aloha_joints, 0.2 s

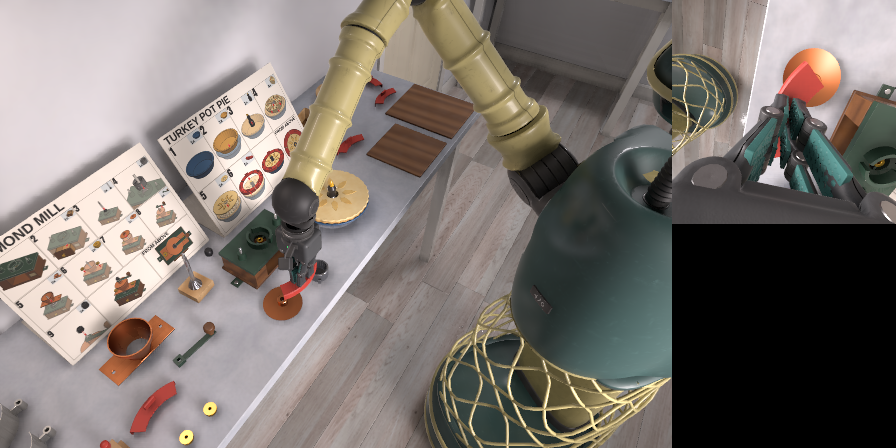R joints 151 32 21 118 -49 -52 6, 643 -251 973, 0 0 -100, 57 -82 0, 4. Torso joints 555. Base. Camera 783 335 1822, -23 -62 -75, -94 35 0
[2.628, 0.553, 0.363, 2.053, -0.862, -0.914, 0.099, 0.04, 0.555, 0.000, 0.000, 0.000]

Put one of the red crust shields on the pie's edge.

[2.706, 0.612, 0.293, 2.135, -0.904, -0.908, 0.104, 0.00, 0.555, 0.000, 0.000, 0.000]
